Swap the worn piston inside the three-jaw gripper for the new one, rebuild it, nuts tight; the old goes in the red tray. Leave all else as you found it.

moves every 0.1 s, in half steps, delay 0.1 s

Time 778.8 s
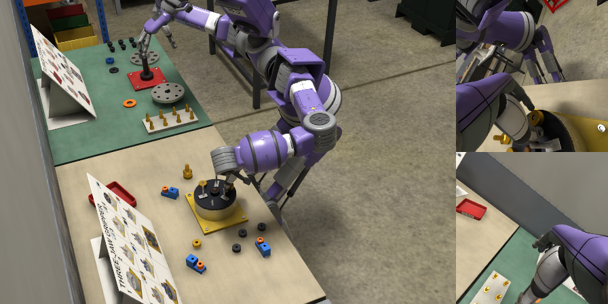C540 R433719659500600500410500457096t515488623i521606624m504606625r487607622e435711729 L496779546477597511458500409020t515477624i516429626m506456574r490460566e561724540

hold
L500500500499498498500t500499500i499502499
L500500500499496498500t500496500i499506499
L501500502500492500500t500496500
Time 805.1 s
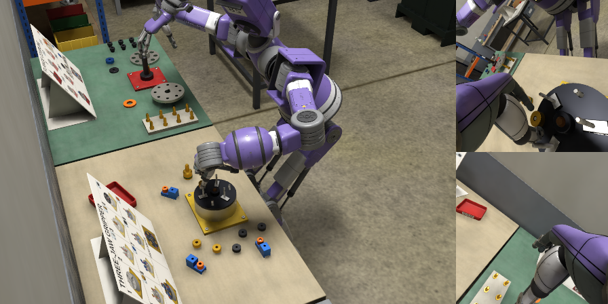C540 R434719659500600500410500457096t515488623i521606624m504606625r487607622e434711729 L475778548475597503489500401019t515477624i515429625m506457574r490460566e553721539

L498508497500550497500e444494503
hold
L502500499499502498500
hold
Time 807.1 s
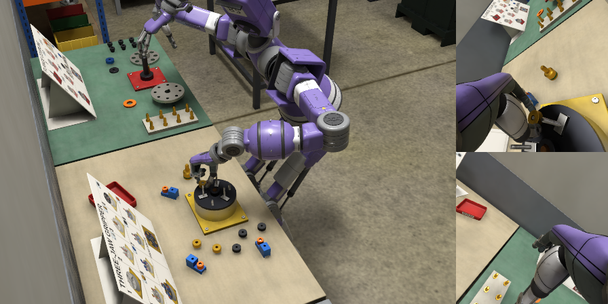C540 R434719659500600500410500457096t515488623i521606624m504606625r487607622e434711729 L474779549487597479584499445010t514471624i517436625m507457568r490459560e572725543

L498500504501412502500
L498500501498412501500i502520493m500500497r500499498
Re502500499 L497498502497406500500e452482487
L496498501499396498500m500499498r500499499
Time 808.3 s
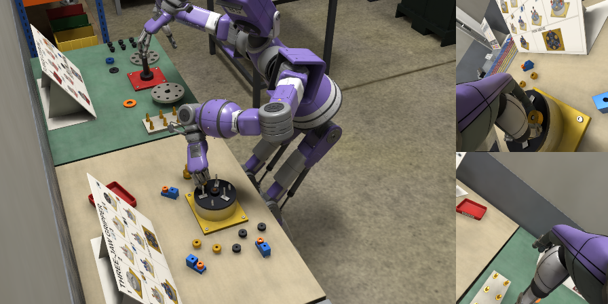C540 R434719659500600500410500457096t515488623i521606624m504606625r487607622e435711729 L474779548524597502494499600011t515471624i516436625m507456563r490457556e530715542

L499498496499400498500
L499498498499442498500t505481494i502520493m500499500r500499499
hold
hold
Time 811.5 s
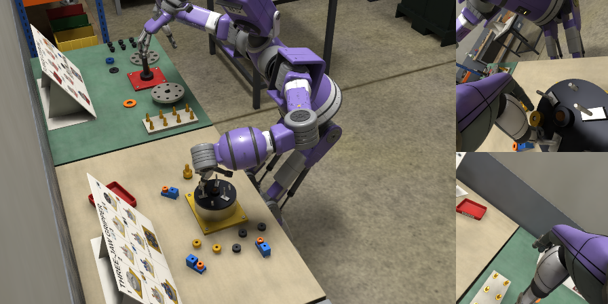C540 R434719659500600500410500457096t515488623i521606624m504606625r487607622e435711730 L474778548475597507474500403020t515477625i515429626m507457575r490460566e548720539

L500504500499522498500
L502502499
L502500499499500498500
hold
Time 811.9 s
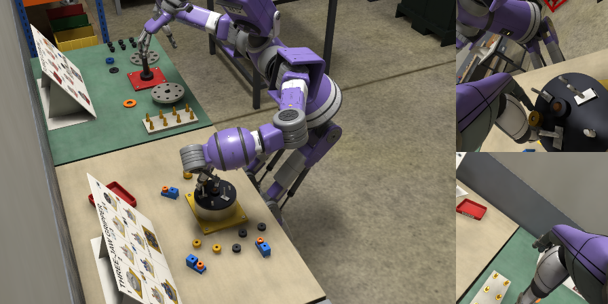C540 R434719659500600500410500457096t515488623i521606624m504606625r487607622e435711730 L475779548477597511458500409020t515477625i515429626m507457575r490460566e540720540

Lt500494500i500505500
L500500500499496498500t500493500i500506500
L500500500500494500500i500506500
L500500500500494500500t500499500i501506500
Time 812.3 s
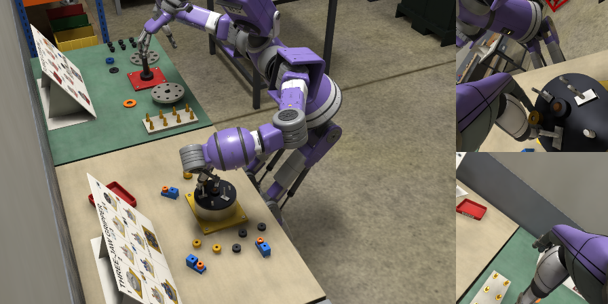C540 R434719659500600500410500457096t515488623i521606624m504606625r487607622e435711730 L474779548478597510459500409013t515473625i515433626m507457575r490460566e540720540

L500500500500492500500t500497499i500503499
L500500500500486500500t501488497i501510497m500500498r500500499
L500500500500470500500t502480494i503517494m500500497r500500497
Re500502500 L501500502500436500500t503477492i504522492e564500498
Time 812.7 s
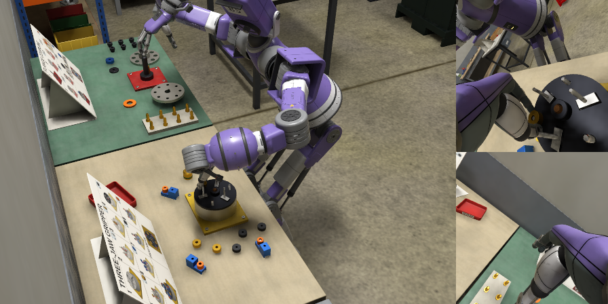C540 R434719659500600500410500457096t515488623i521606624m504606625r487607622e435711730 L474779548477597508467500406012t515472625i515435625m507457574r490460565e542720540

L501500504498404501500m500500497r500500497
L502500506500388500500m500500497r500500497
L501498504501384502500m500500497
L500500503501394502500m500500497r500500497
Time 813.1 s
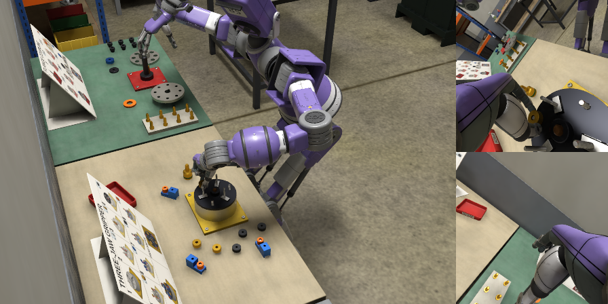C540 R434719659500600500410500457096t515488623i521606624m504606625r487607622e435711730 L474779548477597492532499405010t514471624i517435625m507456570r490460561e558722540

L500500503498398501500
L498500504500406500500m500500497r500499497
L497500502501412502500
L497500502500416500500t504479493m500500497r500499498
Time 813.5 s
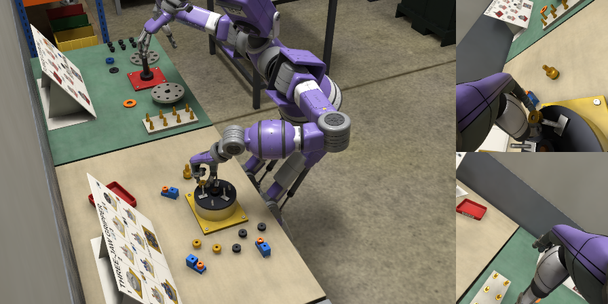C540 R434719659500600500410500457096t515488623i521606624m504606625r487607622e435711730 L474779549488597479586499449010t514471624i517435625m507456566r490459558e572726543

L497500502498416501500
L497500502498412501500m500499498r500499499
L496500501498406501500e444480483
Re499502498 L494500499499394498500
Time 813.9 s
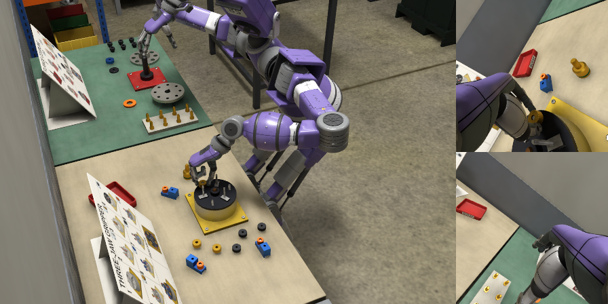C540 R434719659500600500410500457096t515488623i521606624m504606625r487607622e435711730 L474779549502597476600500508010t514471624i517435625m507456564r490458557e571726542

L494498499499390498500e389464485
L494498499497386500500t505478493m500499499r499499499
L495498497497384500500e372466502
L495500497499384498500
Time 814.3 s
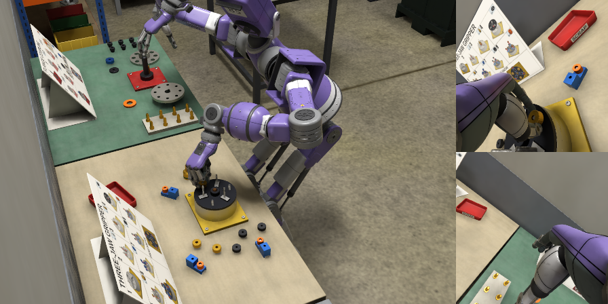C540 R434719659500600500410500457096t515488623i521606624m504606625r487607622e434711729 L474779549518597485565500576011t515471624i517435625m507455563r490457556e551720539

L495500497499386498500e386476520
L498502497498384497500e397466527
L499500496498386497500e415456531
L499500496499386498500e428466531
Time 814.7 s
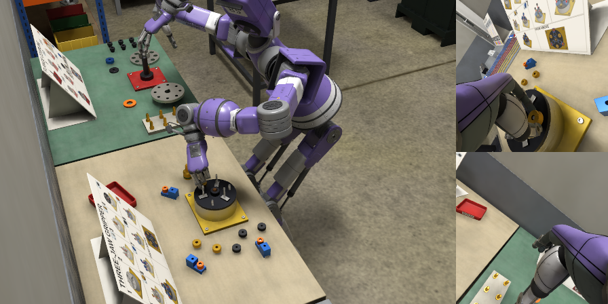C540 R434719659500600500410500457096t515488623i521606624m504606625r487607622e435711729 L474779548524597503490499600011t515471624i517435625m507455562r489457555e529714543

L499500496499406498500
L499500498499452498500
hold
Lt506478493i502521493
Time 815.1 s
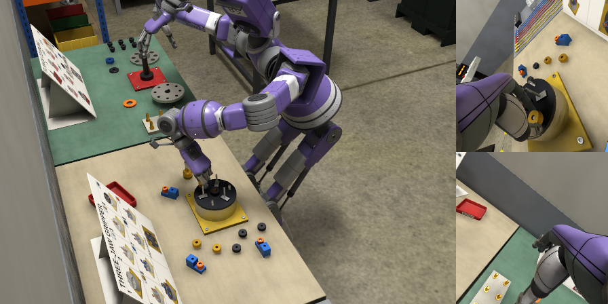C540 R434719659500600500410500457096t515488623i521606624m504606625r487607622e435711729 L474779548520597514442500581011t515471624i517435625m507455562r489457555e519710547

hold
L497500500t503489497i501511497
L497498500500504500500t499500500i501500500
L497496500500514500500t499501500i501500500e500488503
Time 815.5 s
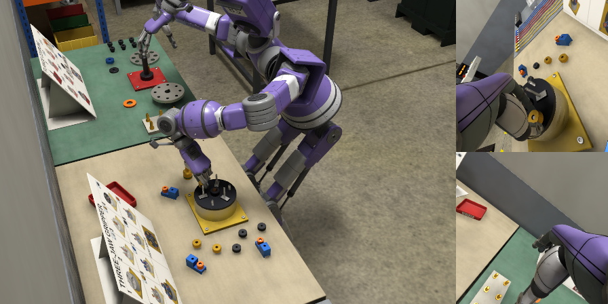C540 R434719659500600500410500457096t515488623i521606624m504606625r487607622e435711729 L474779548520597514442500581012t516471624i516434626m507455562r489457555e519710547

L497494500500524500500t499502500i501499500
L498494501500548500500t499502500i500499500
L500494503500582500500t499503500i500498500
L499496506500604500500t500504500i501497500e556488484
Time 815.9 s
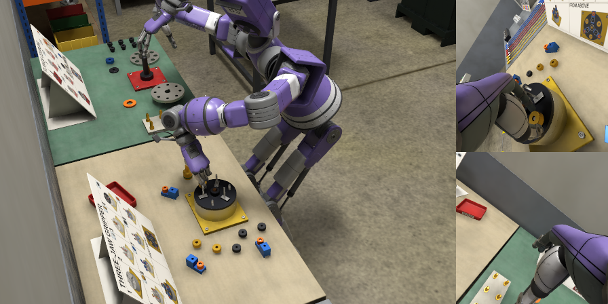C540 R434719659500600500410500457096t515488623i521606624m504606625r487607622e435711729 L473778548523597509464500593015t515473624i516432626m507455562r489457555e521708547

L501498507500612500500t500504500i500498500m500501503r500501502
L502502506500614500500i499499500m500501506r500501505e591524474
L504502505500614500500t500501500r500501506e610554472
L505502503500612500500m500500506r501501505
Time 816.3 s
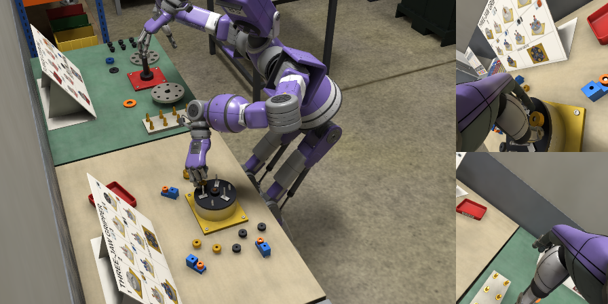C540 R434719659500600500410500457096t515488623i521606624m504606625r487607622e435711729 L473777549523597489543500591020t515477624i516430626m507456567r489458559e535709542

L507500502501612502500i499499500m500500505r501501505
L506500501501610502500m500501505r501501504
L506500501501604502500m499500502r500501503
L506500498501600502500m499500502
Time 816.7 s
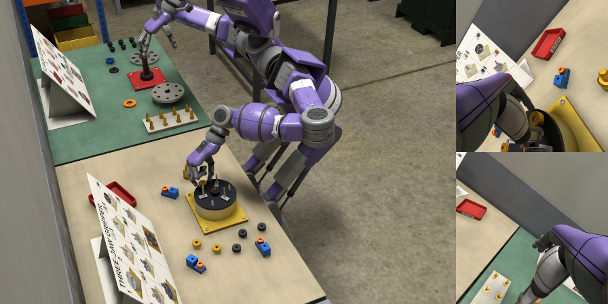C540 R434719659500600500410500457096t515488623i521606624m504606625r487607622e435711729 L474777549509597476594500533020t515478624i515429626m507456573r490459565e560720540

L505500496503592500500m500500501
L505500496503586500500
L503502495503584500500
L505502493503586500500
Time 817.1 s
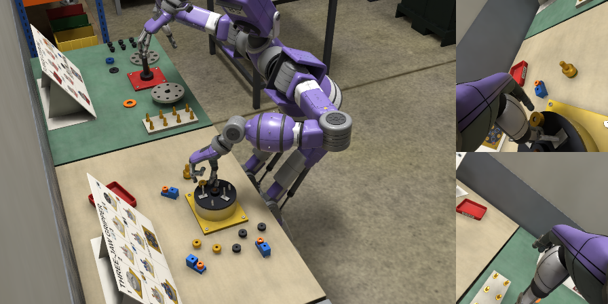C540 R434719659500600500410500457096t515488623i521606624m504606625r487607622e435711729 L474777549493597476595499469020t515477624i515429626m506456574r490460566e573725543

L503500495501588502500
L502500496501592502500
L502500496500600500500
L499500496502606499500e415474485
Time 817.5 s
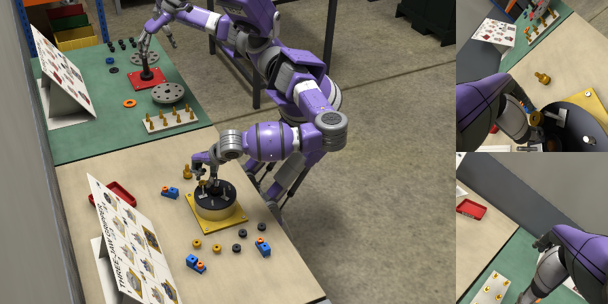C540 R434719659500600500410500457096t515488623i521606624m504606625r487607622e435711729 L475777549480597485558500418020t515477624i515429626m507456574r490460566e570725542

L499500496502610499500
L498504494500614500500e384474495
L499510496499614498500
L498508497499582498500
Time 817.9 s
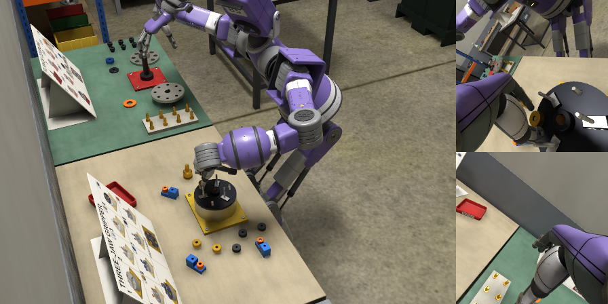C540 R434719659500600500410500457096t515488623i521606624m504606625r487607622e435711730 L474778548475597504484500401020t515477624i515429626m507456574r490460566e551720539

L499504498500540497500
hold
hold
L500502500
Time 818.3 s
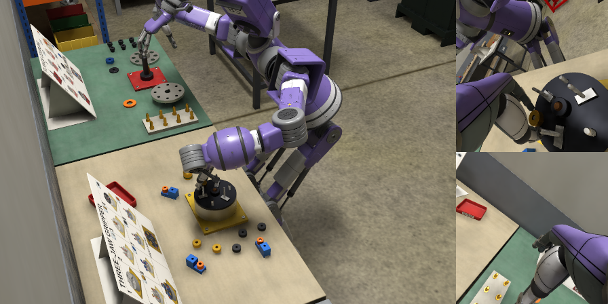C540 R434719659500600500410500457096t515488623i521606624m504606625r487607622e435711729 L474778548477597511458500409020t515477624i515429626m507456574r490460566e540719540

hold
hold
L500502500
hold
hold
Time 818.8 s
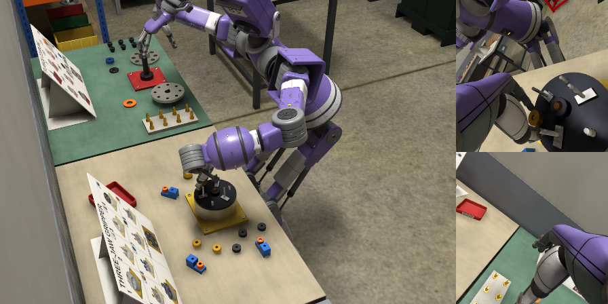C540 R434719659500600500410500457096t515488623i521606624m504606625r487607622e435711729 L474779548478597511458500409020t515477624i515429626m507456574r490460566e540719540

hold
L500500500500498500500t500496500i500506500
L500500500500496500500t500495500i500507500
L500500500500494500500t500495500i500507500
L500500500500492500500t500495500i501507500
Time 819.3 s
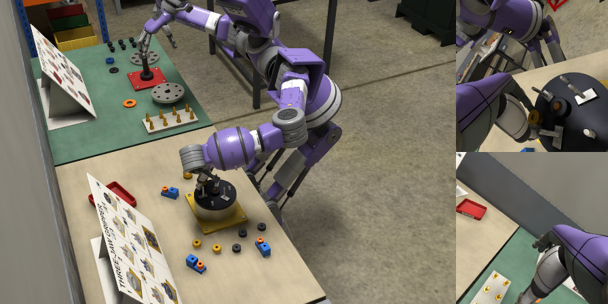C540 R434719659500600500410500457096t515488623i521606624m504606625r487607622e435711729 L474779548478597510460500409014t515474625i515433626m507456574r490460566e540719540

L502500499500486500500t500497499i501506498
L502500499500476500500t501490497i502513496m500500498r500500498
L501500502500444500500t502483495i503519493m500500497r500500497
Re500500500 L501500502500408500500t503479493i503522492m500500497e591506500
